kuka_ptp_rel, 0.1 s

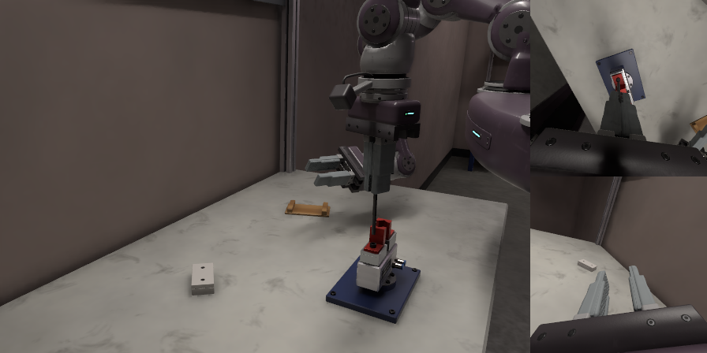R joints 24 64 48 89 -73 -99 130, 413 -115 136, 68 73 4, 61 -60 51, 32. L joints -22 15 19 137 0 10 -109, 277 100 192, -1 0 -100, 76 -65 -1, 4. Torso joints 849. Base. Camera 238 702 378, 32 -90 -29, -94 -33 0

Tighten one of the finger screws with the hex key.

R: PTP_REL {A1 -0.02, A2 -0.34, A3 0.02, A4 0.30, A5 0.02, A6 0.01, A7 0.02}
L: PTP_REL {A1 0.07, A2 -1.85, A3 -0.63, A4 0.32, A5 0.16, A6 2.15, A7 6.01}
L: GRIP(0.0)
SET_torso({t1 -1.6})
